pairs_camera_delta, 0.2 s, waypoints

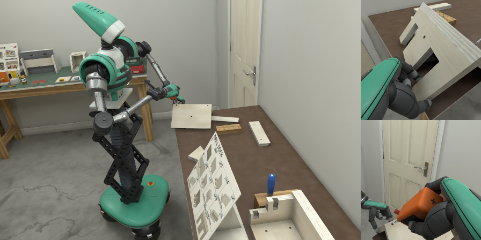R -50 -161 1803, 12 28 95, 77 -63 9, 36, tips 16 18 124, 24 69 125, 6 69 125, -10 43 56, -22 42 51. L -8 -61 2091, -2 99 -10, -98 0 18, 21, tips 15 -23 124, 15 -72 125, 6 -45 63, -10 -42 56, -22 -42 51. Base. Camera 971, -8 -88 -48

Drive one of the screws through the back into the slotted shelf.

R: position x=+0 y=+0 z=+2 grip=-15 thumb thumb_x=+4 thumb_y=+37 thumb_z=-12 index index_x=-2 index_y=-17 index_z=-5 middle middle_x=+0 middle_y=-17 middle_z=-7 ring ring_x=+0 ring_y=-1 ring_z=+1 little little_x=+0 little_y=+0 little_z=+0 | L: position x=+0 y=+0 z=+0 grip=-15 thumb thumb_x=+4 thumb_y=-40 thumb_z=-17 index index_x=+8 index_y=+42 index_z=-20 middle middle_x=+0 middle_y=+0 middle_z=+0 ring ring_x=+0 ring_y=+0 ring_z=+0 little little_x=+0 little_y=+0 little_z=+0 | base forward=+0 left=+0 turn_left=+0.0
